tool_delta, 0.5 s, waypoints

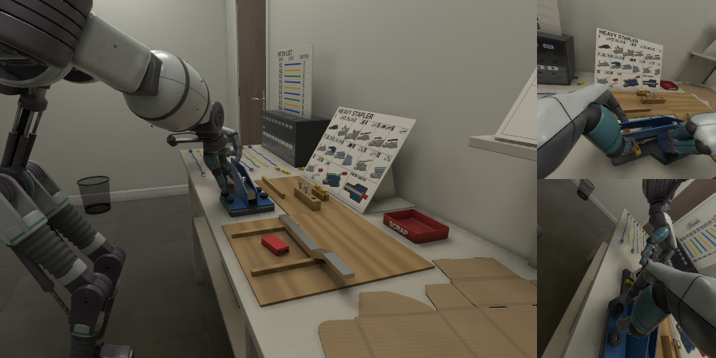R -135 320 975, 26 97 2, -8 0 100, 19, tips 21 31 153, 23 85 155, 9 54 92. L -137 281 1132, 21 71 -67, -95 0 -30, 17, tips 21 -32 153, 23 -84 154, 9 -55 93. Camera 385, 0 30 96, 100 0 0

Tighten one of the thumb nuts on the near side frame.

R489460504482500435501t500500500i500500500m500500500 L500500501500500500501t500500500i500500500m500500500
